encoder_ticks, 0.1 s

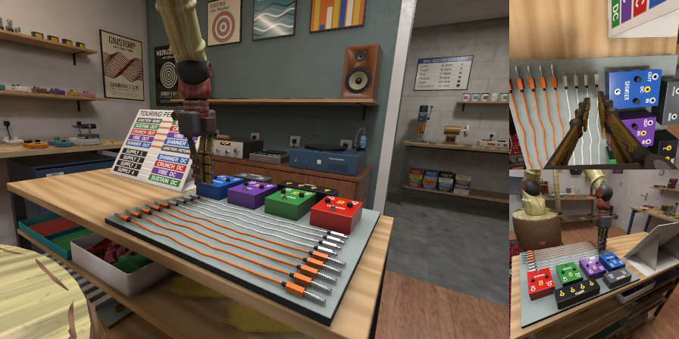R joints -28 26 26 84 -4 39 120, 602 297 85, 9 0 -100, 100 3 9, 16. Torso joints 255. Camera 120 -207 253, 81 55 -20, 57 -82 4
1724,2348,2342,3007,2001,2488,3409,16,255

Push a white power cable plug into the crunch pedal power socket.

1717,2379,2341,2982,2008,2483,3417,16,255
